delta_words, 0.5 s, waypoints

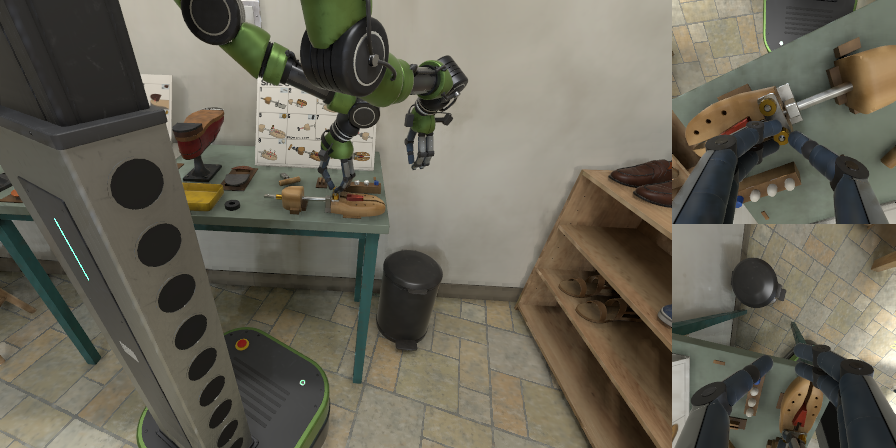R 230 348 840, 1 100 0, 28 -1 -96, 23, tips 0 -21 146, 12 19 146, -12 19 146. L 8 405 792, 0 100 0, -85 0 53, 7, tips 0 13 145, 12 -11 146, -12 -11 147. Base. Camera 1265, 1 56 83, 100 -2 0

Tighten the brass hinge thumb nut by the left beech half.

R right 0 tipaway 0 close 1t500500500i500500500m500500500 L down 1 tipaway 0 open 8t500505500i500495500m500496500 B500500500
